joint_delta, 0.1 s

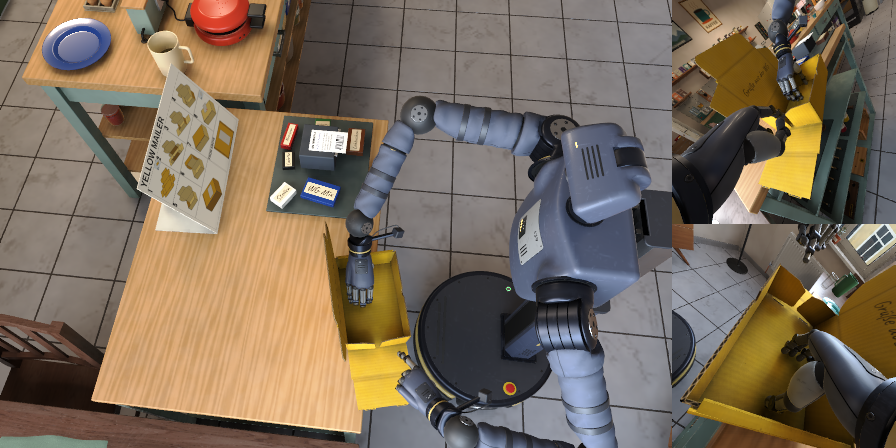R joints 91 11 -122 81 136 -31 -60, 486 69 877, 1 1 -100, -16 99 1, 75, tips 15 1 124, 22 90 126, 5 94 125, -13 92 122, -28 93 108. L joints -37 44 35 128 93 -60 -47, 348 318 942, 22 -23 -95, -65 69 -32, 0, tips 33 -78 95, 29 -109 122, 5 -40 64, -10 -37 59, -22 -37 55. Torso joints 731. Base. Camera 472 551 2304, 8 -42 -90, -99 -13 -3

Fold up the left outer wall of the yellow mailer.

R483500502487499500488485t500505500i499500500m500497500r500500500l500499500 L468435525457525505407500t500500500i500499500m500500500r500500500l500500501 B500500500
